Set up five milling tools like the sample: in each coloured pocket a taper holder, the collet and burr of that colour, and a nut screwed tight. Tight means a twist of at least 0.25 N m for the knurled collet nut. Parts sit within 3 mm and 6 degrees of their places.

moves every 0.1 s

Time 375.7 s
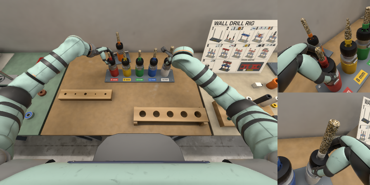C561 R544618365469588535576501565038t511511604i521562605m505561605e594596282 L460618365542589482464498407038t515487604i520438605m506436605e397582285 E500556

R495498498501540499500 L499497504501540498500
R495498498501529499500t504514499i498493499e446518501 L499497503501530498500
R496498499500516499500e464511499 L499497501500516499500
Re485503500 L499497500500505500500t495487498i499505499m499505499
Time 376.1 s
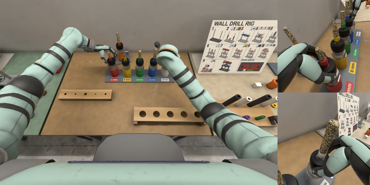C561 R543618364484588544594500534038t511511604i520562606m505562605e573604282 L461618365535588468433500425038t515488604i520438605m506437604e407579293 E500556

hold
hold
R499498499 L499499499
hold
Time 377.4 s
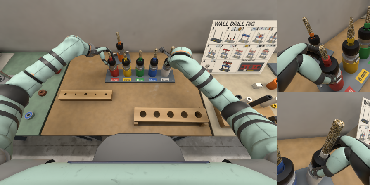C561 R543618365465589530564500576044t512509605i520565606m505565606e594596280 L460618365545589490481498402044t513491604i520435605m505434605e396580284 E500556

R503497500499449501500t501496500i500508500m500508500 L503498494501449500500t500504500i500493500m500495500
R503498501499449501500t501499500m501508499 L503498496501448500500t499502500m500496500
R503498504500450501500t501503500i500495500m501496500 L502498497501447500500t499495500i500504500m500503500
R502497505500451502500t501505500i500498500m500495500 L501498498501448500500i500505500m500505500
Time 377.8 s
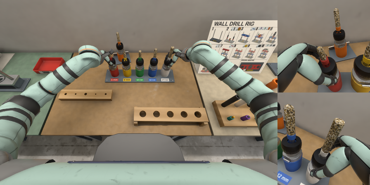C561 R543619365455589496493501600052t512506605i520571606m506572605e607582282 L460618365539588526556499417050t513493604i521430605m505430605e403591282 E500556

R500496505500453502500t500505500i500498499m500495500 L502498498501450501500t500494500
R498496503501461502500t500505500i500496500m500494500 L503499497500458502500t500499500i500505500m500505500e568528504
R498496501501472502500t500499500i500495500 L502499497499470502500t501500500i500505500m500505500e562521498
R498497499500485500500t500499500i500495500m500494500 L501500497499485502500i500505500m500499500
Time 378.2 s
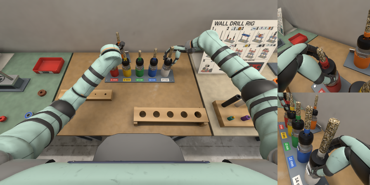C561 R543618366462588472439499579042t513510605i520565606m506564606e598579291 L460617365517588545594499465041t512490604i521437605m505435605e429603282 E500556

R498497498500496500500i500494500m500494500 Li499505500e515504498
R499498498500502500500t500502499i500498499m500498499 L500500497499501501500t500495500i499502500m500503500
R500498497500505499500t500508499i500496499m500496498 L499500498499504500500t500490499i499504499m500506499
R501498497500512499500t501514499i499494499m500495498 L499499499500512500500t501485498i499507498m500508498
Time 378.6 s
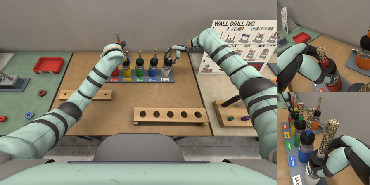C561 R543618365463588471439500579040t512510604i520563605m505562606e598579291 L460618364516588544594500466039t513489604i520438606m505436605e432605281 E500556

R501498497500522500500t502514499i499492499m500493498 L498499499500523500500t500486498
R501499496500535500500t502514499i499491499m500491498e522504480 L497499500500536500500t500488499
R500499495500545499500t502512499m499492498e520505479 L497499501500546500500t499487498i499508499m500507499
R499499494500548500500t502514498m499492498 L497499501499551500500t499486498
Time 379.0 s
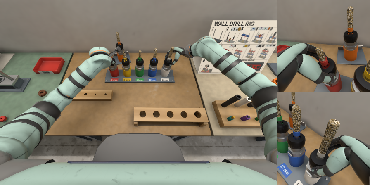C561 R544618365455589492484501599038t512512605i520562606m506562605e607580283 L460618365535588531565501424038t514488604i520438605m505436605e410598281 E500556

R498500494500548501500 L497500502499553499500
R497500495501549501500i499491498 L497500502499552499500m500508498
R496499496501550500500 L497499503500551499500
R496498497501551500500 L497499504500551499500
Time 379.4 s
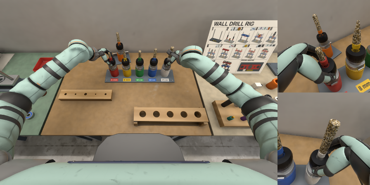C561 R544618365461588525555501584038t511512604i520562606m505561605e600590282 L461618365546589495492499400038t514487604i521438605m506436605e396583283 E500556

R495499497501549499500 L498499504500549499500
R495498498501540499500 L499498503500541498500
R495498499500528499500t503511499i499494499m500495499e447521501 L500498502501530498500t497490499i499506499m500505499
R496498499500514499500t501504500i500498500m500498500e465514498 L499498501501515499500t499496500i500502500m500502500
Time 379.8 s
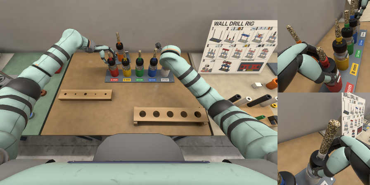C561 R544618365481588543592501539038t510511604i520561605m505561605e577602283 L461618365536588470436500423038t515488605i521438605m506437605e406579293 E500556

R497499499500502499500t501499500i500501500m500501500e488506497 L498498500500502500500t499500500i500499500m500499500
R499499500501490500500t501498500i500501500e509500496 L498498499500489501500t500501500i500498500m500498500
R500499501501478500500t501498500i500501500m500501500 L497498499500477501500t499501500i500498500m500498500
R501498501500465500500t501497500i500502500m500501500 L497499497499463500500t499502500i500498500m500497500e474505478
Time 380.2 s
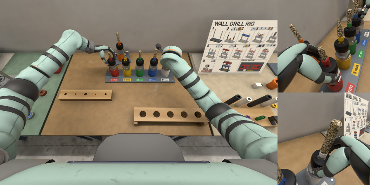C561 R544618365476588541586500551042t511509604i520564606m504564606e581603281 L460618366539589476448499414042t516490605i521435606m506435605e402579289 E500556

R502498501500455500500t501495500i500507500m500506500 L499500495500453500500t499505500i500493500m500494500
R502499501500451501500i500508499m501509499 L502498493501450500500t498505500i499492500m500494500e488511482
R503498501499450501500t501499500m501507499 L503497494501449499500t498502500i499494500e506523489
R503497502499449501500m501503499 L502498496501448500500
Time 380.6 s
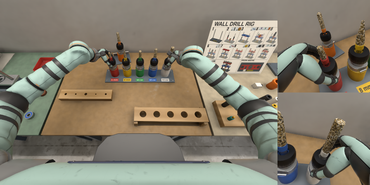C561 R543619365457589514531500595054t512505604i520571605m505572605e603590280 L460618365546588508520499402053t514494605i520428606m506429605e396585281 E500556

R503498504500450501500t501505500i500496500m500496500 L501498498501448500500t499497500i500502500m500503500
R502497505500451501500t501506500i500494500m500495500 L502498498501448501500t499495500i500503500m500505500
R500496505500453502500t500506500m500495500 L502499497500449501500i500504500
R498495503500461502500t500505500i500495500m500495500 L503499498500458501500i500504500m500505500e569527503
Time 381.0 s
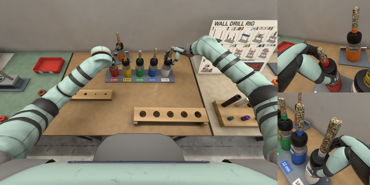C561 R544619365459589480458501591045t513510604i520567605m505568605e603580287 L460617365528588539583499444046t513491605i520431606m506433605e417599283 E500556

R498496500500471502500t500499500i500495500m500495500 L503499498499470502500t500496500i500504500m500505500e561520499
R498497499500485501500t500499500i500495500m500495500 L501500497499485502500t500501500i500505500m500505500e538510497
Rt500499500i500501500m500495500 Li500505500m499500500
R498497497500501500500i500501500m500495500 L499500497499501501500i500506500
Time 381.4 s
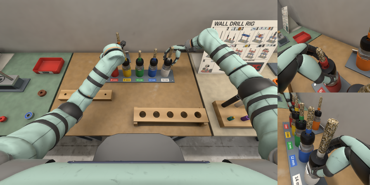C561 R543618366464588470436500577041t513509604i520564605m505563605e597579292 L460618365515588545595500469043t512491605i520436606m506435606e433605281 E500556

R499498497500504500500t500502500i499500500m500499500 L499500497499504501500i500506500
R500499498500512499500t500507500i499496500m500498499 L499499499500512500500t501497499i500503499m500503499
R501499497500522499500t501512499i499494499m500495498 L499499500500523500500t501491499i499505499m500506499
R501499495500535500500t501515498i500493499m500493498e523506479 L498498500500536500500t501486498i499507498m500508498
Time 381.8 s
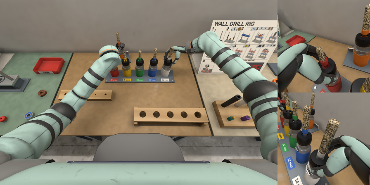C561 R544618365459589477452501588039t512511604i520563605m505562605e602579288 L460618365523588541587500451040t513489604i520438606m505436605e425603281 E500556

R500500494500545500500t502512498i500494499m500494498e520507478 L497498501500546500500
R499499494500548500500t502513498e509511484 L497499501499551499500t500486498i499509498m500509498
R497499495500548500500i499493499m500493498e494521491 L497499501499552499500t499487498
R497499496501549500500 L498499502499552499500
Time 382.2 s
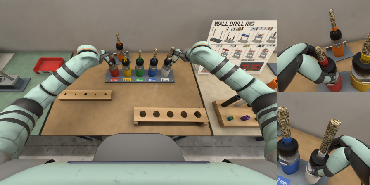C561 R544618365455589508520501598038t511513604i520563605m506563605e607584281 L461618365543589514531500405037t514487604i520438605m505437605e400590280 E500556

R497499496501550500500 L498498502499552499500
R496499497501550500500 L497498503500551498500e505481518
R495498498501549499500 L498498504500549498500
R495498498501540499500t505513499i499494499m499494499 L499497503501541498500
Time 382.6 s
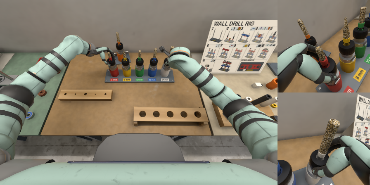C561 R544618365472588538582501558038t510511604i520562605m506561605e587598283 L460618365541589479456499410037t515488604i521439605m505437605e401581288 E500556

R495498499500528499500e446520501 L499497502501530498500
R497499499499515499500e464512499 L499497501500516500500t496486498m500507499
L499497500500505500500
R498499499500501499500
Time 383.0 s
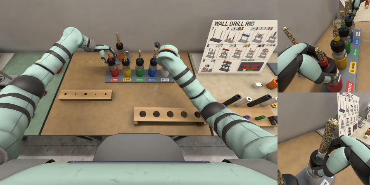C561 R543618364483588544594501535038t511512604i519563605m505562605e573604282 L461618365535588469433500426038t514488604i520439605m505438605e408579293 E500556

hold
R498499500
R499498499500500500500 L499499499
hold
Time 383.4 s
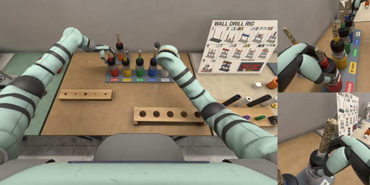C561 R543618364483588545594500534038t512512604i519563605m505562605e573604282 L461618365535588469433500426038t513488604i520439605m505438606e408579293 E500556

R499499500
hold
Rt504511499i500494499m500495499 Lt497488498i499506499m500506498
Rt502505500i500498500m500498500 L499498500500499500500t499495500i500503500m500503500
R498499501499498499500t500499500i500501500m500501500e497500500 L498498500500498500500t500501500i500499500m500499500
R499499501499490499500t500499500e507500498 L497498500500490500500t500501500
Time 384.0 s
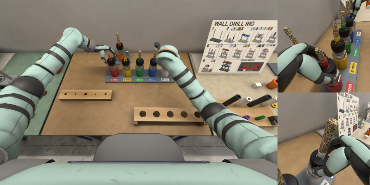C561 R543618364483588544594500535039t511511604i520564605m504563606e573604282 L461618366535588469434500425039t514490605i521438606m505437606e407579293 E500556

R500499501499480500500t500498500i500502500m500502500 L497498499499479501500t500501500i500498500m500498500
R501499501500467500500t500498500i500502500m500502500 L498499497499466501500t500502500i499499500m500498500
R502499501500456500500t500495500i500505500m500504500 L499499495500455500500t500504500i500496500m500495500
R503499500499451500500t501496500i500506500m501507500 L501498493501451500500t500506500i499491500m500492500e485510480
